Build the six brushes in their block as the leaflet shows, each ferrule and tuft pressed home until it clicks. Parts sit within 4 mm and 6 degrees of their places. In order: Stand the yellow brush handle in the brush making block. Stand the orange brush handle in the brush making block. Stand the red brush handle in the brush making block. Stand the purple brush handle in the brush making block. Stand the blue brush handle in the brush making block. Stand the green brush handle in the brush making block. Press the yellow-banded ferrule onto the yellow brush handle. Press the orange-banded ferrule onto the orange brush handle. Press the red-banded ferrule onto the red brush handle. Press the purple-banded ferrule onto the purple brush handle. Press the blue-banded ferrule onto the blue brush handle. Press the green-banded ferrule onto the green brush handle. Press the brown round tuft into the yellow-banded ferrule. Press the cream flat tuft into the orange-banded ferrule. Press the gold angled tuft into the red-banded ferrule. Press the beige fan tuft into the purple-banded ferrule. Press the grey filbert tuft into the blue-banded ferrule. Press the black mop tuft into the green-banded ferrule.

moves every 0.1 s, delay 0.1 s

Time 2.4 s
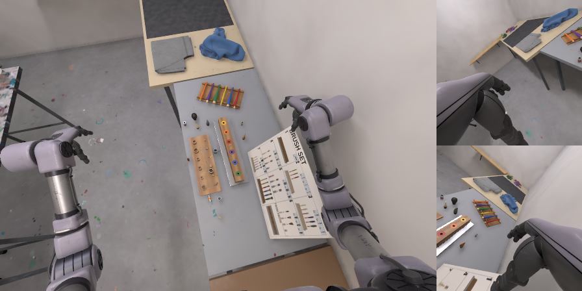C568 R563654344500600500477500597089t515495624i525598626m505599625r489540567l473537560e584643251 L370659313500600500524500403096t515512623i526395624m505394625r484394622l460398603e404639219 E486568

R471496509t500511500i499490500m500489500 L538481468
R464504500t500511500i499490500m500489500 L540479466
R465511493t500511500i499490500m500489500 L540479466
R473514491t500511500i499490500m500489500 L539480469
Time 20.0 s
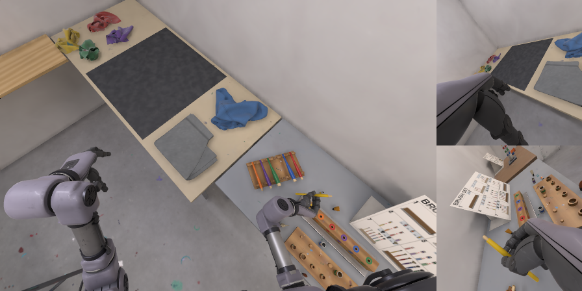C568 R604688271565532569554543428005t516537624i521557625m505556625r489538558l472540551e565643182 L413639284500600500524500403096t515512623i526395624m505394625r484394622l460398603e430646203 E486568

R501498497500495495500
R502496493501490490500
R503497488501487488500
R503499487501486487500
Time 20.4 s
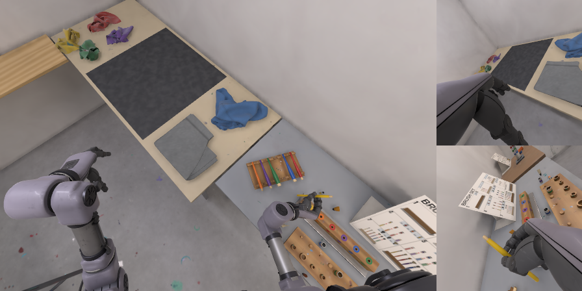C568 R605687269561526574564538434005t516537624i521557625m505556625r489538558l472540551e566642179 L413639284500600500523500403096t515512623i526395624m505394625r484394622l460398603e430646203 E486568

R504499488501486486500
R505499488501485486500
R506499488501486486500
R506499489501486486500
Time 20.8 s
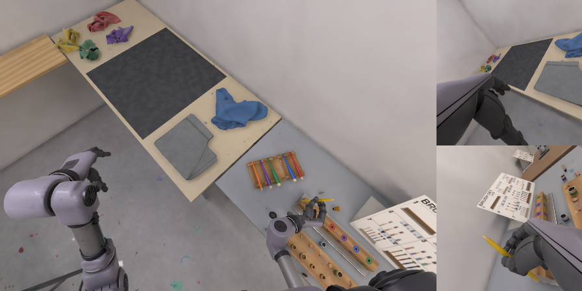C568 R606686264549514586583524449005t516537624i521557625m505556625r489538558l472540551e573637171 L413639284500600500523500403096t515512623i526395624m505394625r484394622l460398603e430646203 E486568

R506499491501486486500
R507499493501485486500
R508500494501485486500
R507502496501486486500
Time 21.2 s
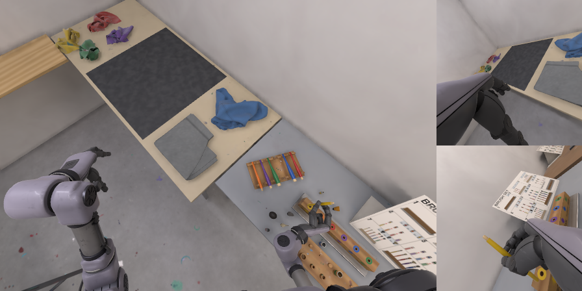C568 R608685261532505595594507468005t516537624i521557625m505556625r489538558l472540551e582633168 L413639284500600500523500403096t515512623i526395624m505394625r484394622l460398603e430646203 E486568

R505507498501490490500
R502511499501494494500
R501508500
R500503500
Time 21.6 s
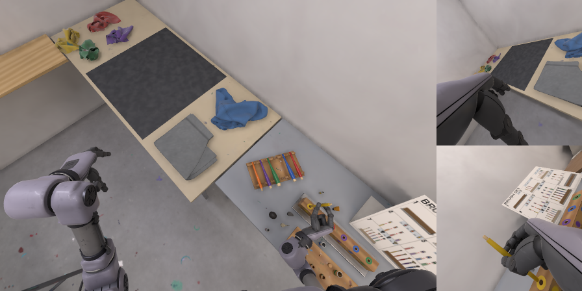C568 R609688260520500598598494480005t516537624i521557625m505556625r489538558l472540551e589633171 L413639284500600500524500403096t515512623i526395624m505394625r484394622l460398603e430646203 E486568

hold
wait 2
R500502501499500500500
R500503501498500499500
R500503501
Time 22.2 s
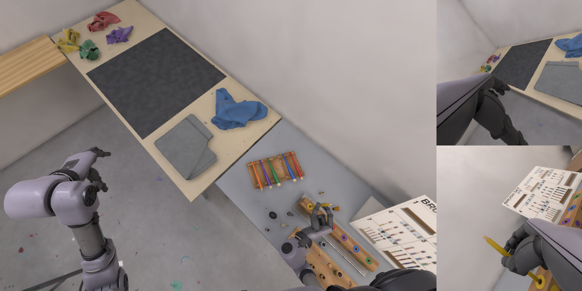C568 R609688260520500598598494480005t516537624i521557625m505556625r489538558l472540551e589633171 L413639284500600500523500403096t515512623i526395624m505394625r484394622l460398603e430646203 E486568

R500503500
R500502500
R500501500
R500501500
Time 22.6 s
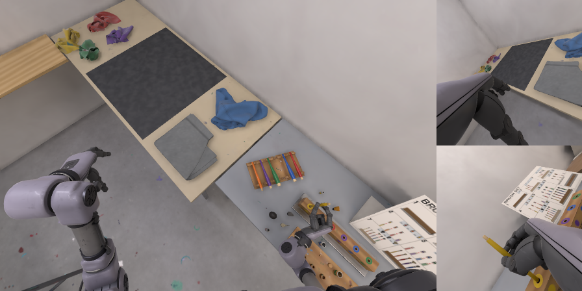C568 R609690261520501598598493480005t516537624i521557625m505556625r489538558l472540551e589634172 L413639284500600500523500403096t515512623i526395624m505394625r484394622l460398603e430646203 E486568

hold
R500501500
R500502500
R500502500
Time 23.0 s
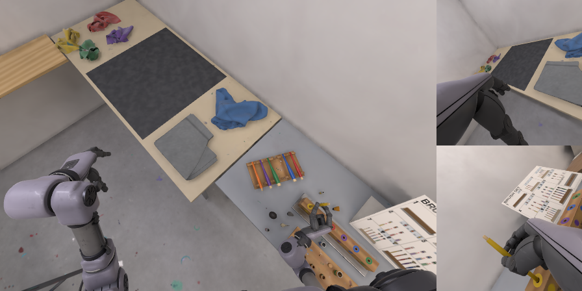C568 R609690261520501598598493480005t516537624i521557625m505556625r489538558l472540551e588634172 L413639284500600500523500403096t515512623i526395624m505394625r484394622l460398603e430646203 E486568

R500502500
R500504500
R500505500
R500506500
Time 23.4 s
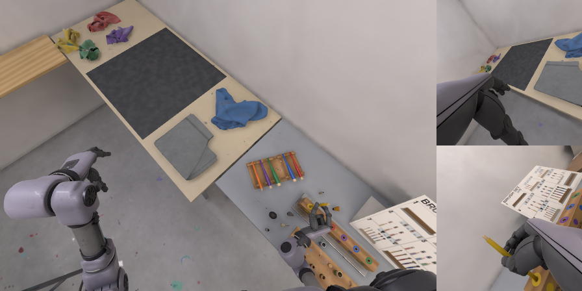C568 R609691261520501598598493480005t516537624i521557625m505556625r489538558l472540551e588635173 L413639284500600500523500403096t515512623i526395624m505394625r484394622l460398603e430646203 E486568

R499505500
R499505500
R500506500
R501506500
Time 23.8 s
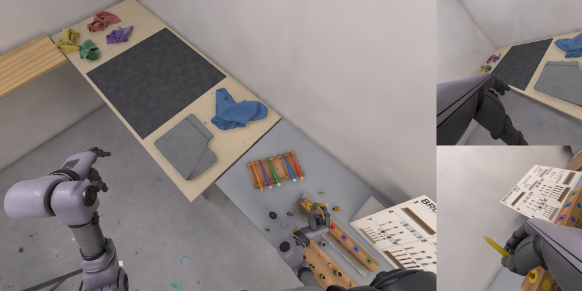C568 R609693261520501598598493480005t516537624i521557625m505556625r489538558l472540551e587636174 L413639284500600500523500403096t515512623i526395624m505394625r484394622l460398603e430646203 E486568

R500506500
R500505500
R500506500
R500506500
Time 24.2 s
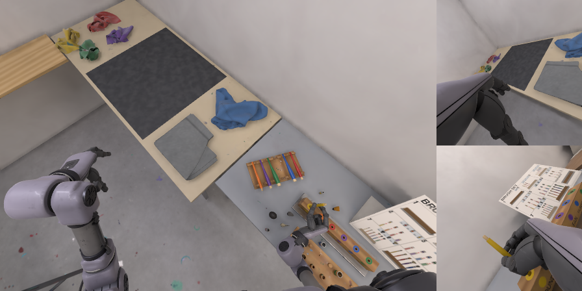C568 R609696261520501598598493480005t516537624i521557625m505556625r489538558l472540551e587637176 L413639284500600500524500403096t515512623i526395624m505394625r484394622l460398603e430646203 E486568

R500505500
R500505500
R500506500
R500506500
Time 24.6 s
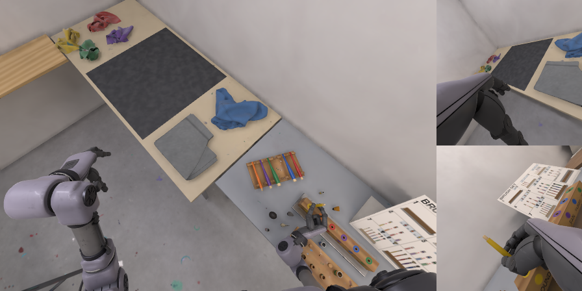C568 R609698261520501598598493480005t516537624i521557625m505556625r489538558l472540551e586638177 L413639284500600500523500403096t515512623i526395624m505394625r484394622l460398603e430646203 E486568

R500505500
R500503500
hold
R499500500
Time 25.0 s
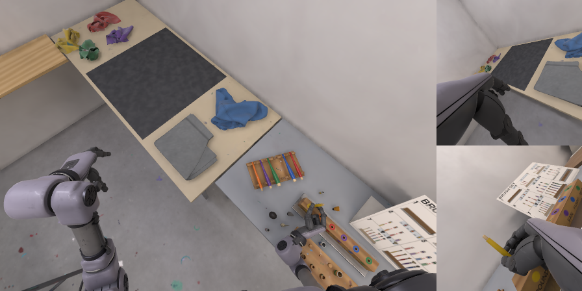C568 R609700261520501598598493480005t516537624i521558625m505556625r489538558l472540551e586639179 L413639284500600500523500403096t515512623i526395624m505394625r484394622l460398603e430646203 E486568

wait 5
Rt501508497i500495498m500496498
Rt499500500i500499500m500499500
R500500500t500499500i500501500m500501500
hold
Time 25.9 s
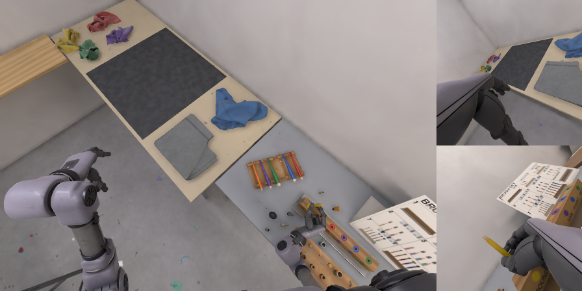C568 R609700261520501598598493480006t516536624i521558625m505557625r489538558l472540551e586639179 L413639284500600500523500403096t515512623i526395624m505394625r484394622l460398603e430646203 E486568

Rt500500499i500501500m500501500
Rt500499500i500501500m500501500
Rt500495500i501505500m500505500
Rt499494501m500506500r500501504l500499504
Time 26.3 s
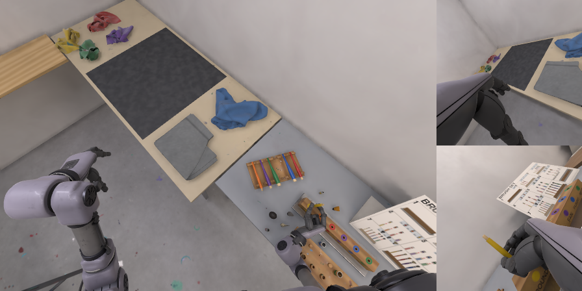C568 R609700261520501598598493480009t516535623i522560626m505558625r489538558l472540551e586639179 L413639284500600500523500403096t515512623i526395624m505394625r484394622l460398603e430646203 E486568

Rt499496501r500501505l501497505
Rl501498506
R500500495r500501504l500498504
R498500486r500501503l500500503
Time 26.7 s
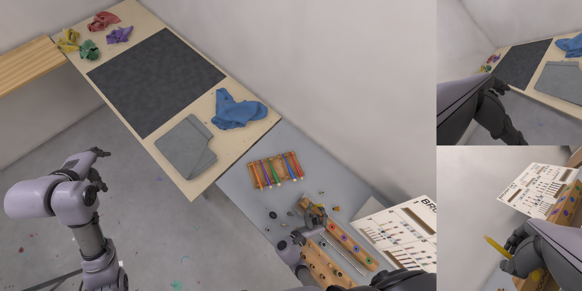C568 R609700261520501598598493480019t515530625i522564625m505564625r489539563l473537556e586639179 L413639284500600500523500403096t515512623i526395624m505394625r484394622l460398603e430646203 E486568

R496500480500502502500l500500503
R496500481500508508500r500501501
R497500485500512512500l500500501
R499500489500514513500
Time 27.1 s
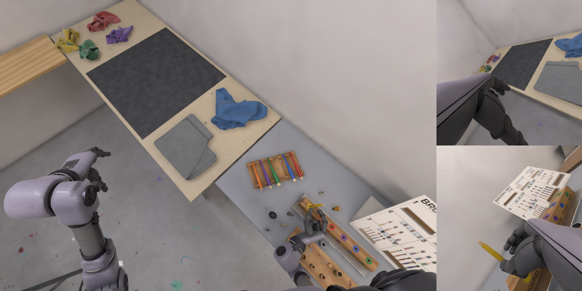C568 R608700254525503597597498476019t515530625i522564625m505564625r489540566l473537560e583637174 L413639284500600500523500403096t515512623i526395624m505394625r484394622l460398603e430646203 E486568

R500500490500514514500
R500501491501514514500
R500501492501514513500
R500501494500514513500
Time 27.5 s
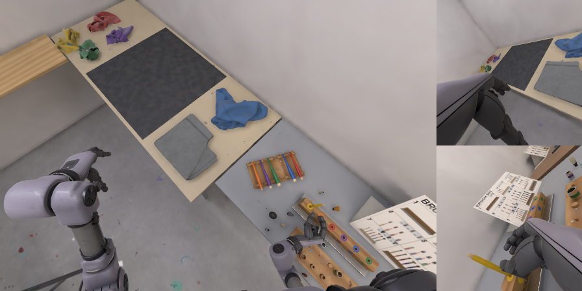C568 R609700249542509590589517457019t515530625i522564625m505564625r489540566l473537560e577635169 L413639284500600500523500403096t515512623i526395624m505394625r484394622l460398603e430646203 E486568

R500500496500514514500
R499500496500514514500
R499500497500514513500
R499500498500514513500
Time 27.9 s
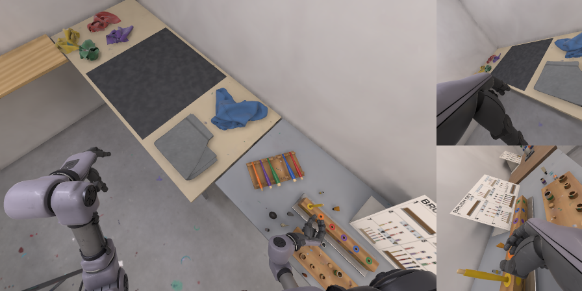C568 R609701247557519580573533440019t515530625i522564625m505564625r489540566l473537560e572634167 L413639284500600500524500403096t515512623i526395624m505394625r484394622l460398603e430646203 E486568

R498499499500514514500
R498499500500514514500
R497500501500514514500
R497500502500514513500
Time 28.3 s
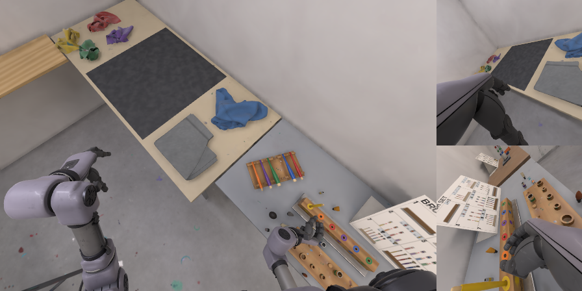C568 R609701245567531568552545428019t515530625i522564625m505564625r489540566l473537560e569634167 L413639284500600500523500403096t515512623i526395624m505394625r484394622l460398603e430646203 E486568

R496500503500514514500
R496499504500514514500
R496499504500514513500
R495499505500514513500
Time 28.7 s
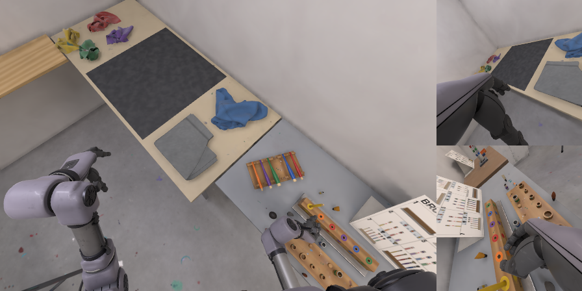C568 R607702246571545554527554420019t515530625i522564625m505564625r489540566l473537560e568636170 L413639284500600500523500403096t515512623i526395624m505394625r484394622l460398603e430646203 E486568

R494499506500514514500
R494499507500514514500
R494500507499514513500
R493500508499514514500
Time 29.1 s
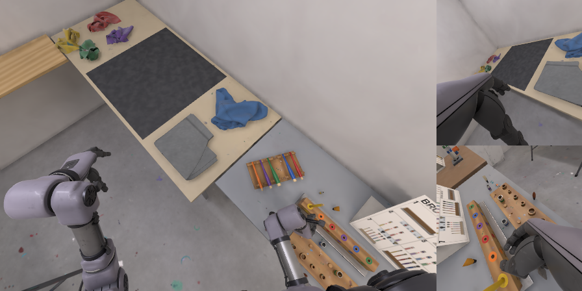C568 R605702247570559540499556417019t515530625i522564625m505564625r489540566l473537560e571640176 L413639284500600500523500403096t515512623i526395624m505394625r484394622l460398603e430646203 E486568

R492499509500514514500
R492499510500515514500
R491499511500515514500
R490499512500514514500
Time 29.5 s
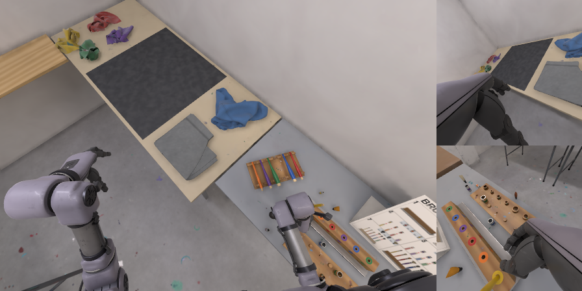C568 R601702250564573526471553420019t515530625i522564625m505564625r489540566l473537560e579642183 L413639284500600500523500403096t515512623i526395624m505394625r484394622l460398603e430646203 E486568

R489500513500514514500
R489500513500514514500
R488500514500514514500
R487500515500514514500
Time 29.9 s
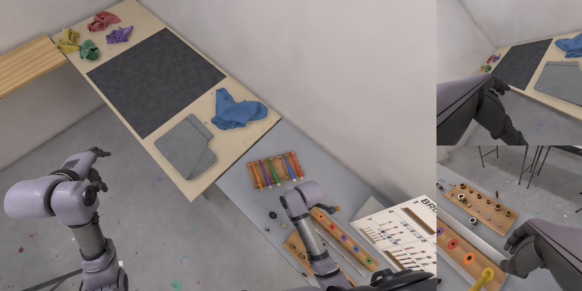C568 R596703255552584514447545428019t515530625i522564625m505564625r489540566l473537560e591643191 L413639284500600500523500403096t515512623i526395624m505394625r484394622l460398603e430646203 E486568

R485500517500514514500
R484500518500515515500
R483501519500515515500
R482501520500515514500
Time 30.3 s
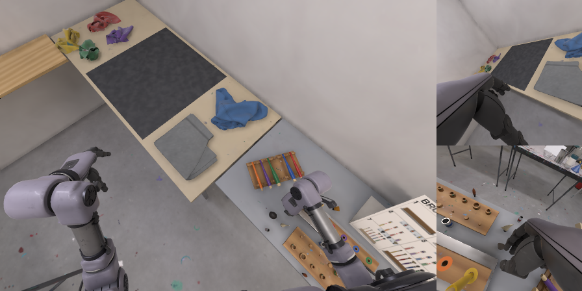C568 R589703261536593505426532441019t515530625i522564625m505564625r489540566l473537560e604640199 L413639284500600500523500403096t515512623i526395624m505394625r484394622l460398603e430646203 E486568

R479501522500514514500
R477501523500514515500
R475502526501515515500
R473503529501515514500
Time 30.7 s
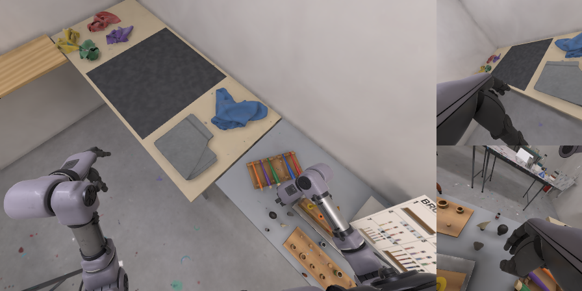C568 R579703270517598499411515457019t515530625i522564625m505564625r489540566l473537560e610638207 L413639284500600500523500403096t515512623i526395624m505394625r484394622l460398603e430646203 E486568

R468504533501512512500
R463505536500508508500
R462506535
R466508530
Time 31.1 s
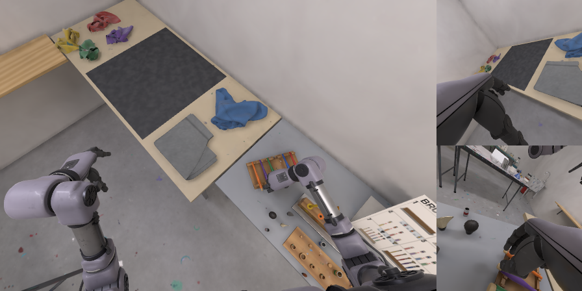C568 R566704283501600498404500473019t515530625i522564625m505564625r489540566l473537560e602643216 L413639284500600500524500403096t515512623i526395624m505394625r484394622l460398603e430646203 E486568

R476510522
R487511512
R494509505
R498505502
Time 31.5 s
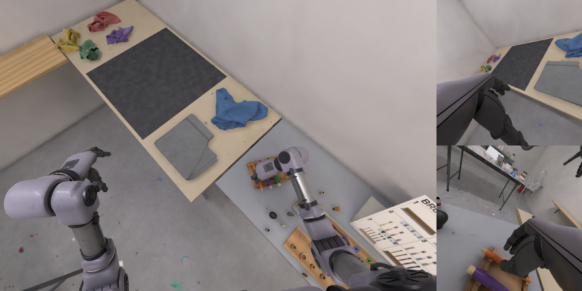C568 R555708292500600498404500474019t515530625i522564625m505564625r489540566l473537560e587648225 L413639284500600500524500403096t515512623i526395624m505394625r484394622l460398603e430646203 E486568

hold
R501500500
hold
hold
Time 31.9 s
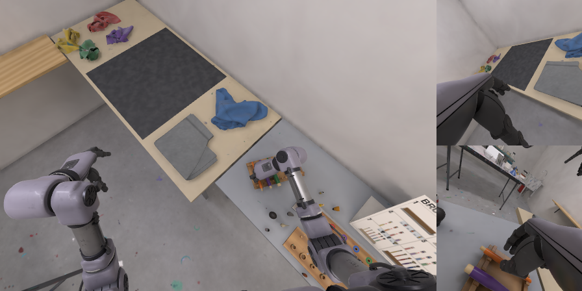C568 R555710293500600498404500474019t515530625i522564625m505564625r489540566l473537560e585649225 L413639284500600500523500403096t515512623i526395624m505394625r484394622l460398603e430646203 E486568

R500505500
R501510500
R501515499500501500500
R500516499
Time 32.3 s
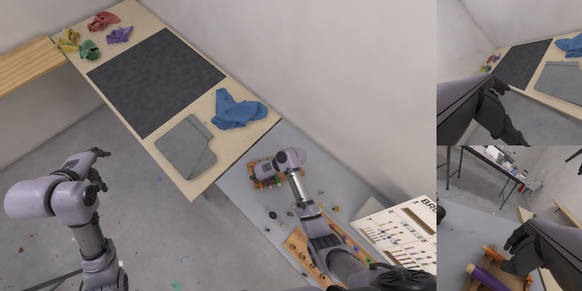C568 R555712293500600498403500474019t515530625i522564625m505564625r489540566l473537560e585649226 L413639284500600500523500403096t515512623i526395624m505394625r484394622l460398603e430646203 E486568

R500514500
R500509500
R500504500
hold
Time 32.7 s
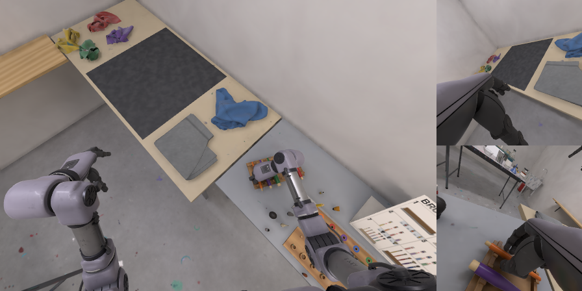C568 R555717293500600498403500475019t515530625i522564625m505564625r489540566l473537560e584649226 L413639284500600500524500403096t515512623i526395624m505394625r484394622l460398603e430646203 E486568

hold
R500500501
hold
Rt500503500i500498500m500498500
Rt500506500i499495500m500495500
Ri499495500
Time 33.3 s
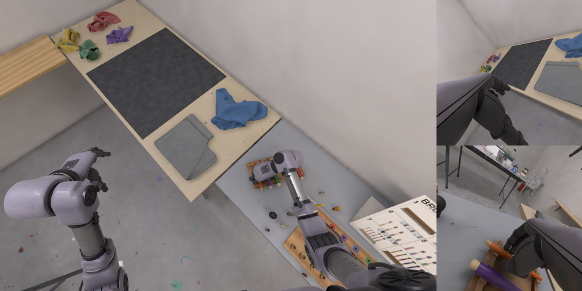C568 R555718293500600498403500475019t515530625i522564625m505564625r489540566l473537560e583649226 L413639284500600500523500403096t515512623i526395624m505394625r484394622l460398603e430646203 E486568

Rt500505500i499494500m500495500
Rt500506498i500497499m500498499
Rt501516494i499492497m500494497r500500498l500500498
Rt503524490i499489495m500490495r500500497
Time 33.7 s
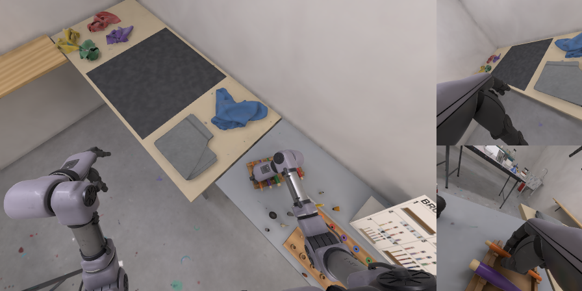C568 R555717293500600498403500475010t515534625i522559626m505559626r489540566l473537560e583649226 L413639284500600500523500403096t515512623i526395624m505394625r484394622l460398603e430646203 E486568

Rt503520492i499490496m500491496l500500497
Rt503521492i499488496m500490495r500500497
Rt503522491m500489495r500500497l500500498
Rl500500498
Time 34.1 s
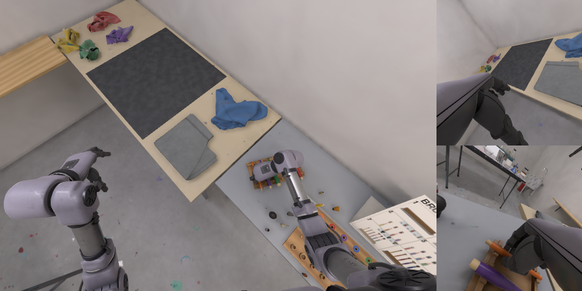C568 R555718293501600498403500475007t515537624i522559625m505559625r489540563l473537557e583649226 L413639284500600500523500403096t515512623i526395624m505394625r484394622l460398603e430646203 E486568

R500496499r500500497l500500498
R500491499t503521492m500490496l500500498
R500487499
R500486500t503519493i499489496m500491496r500501498l500501498
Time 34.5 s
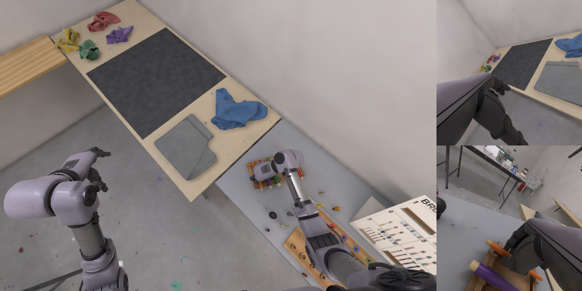C568 R555716293500600498403500475007t515537624i522559626m505559625r489540559l473537554e584649226 L413639284500600500523500403096t515512623i526395624m505394625r484394622l460398603e430646203 E486568

R500487500
R500489500t503518493i499490496r500501498l500501498
Rt502517494m500492496r500501499l500501499
Rr500501499l500501499
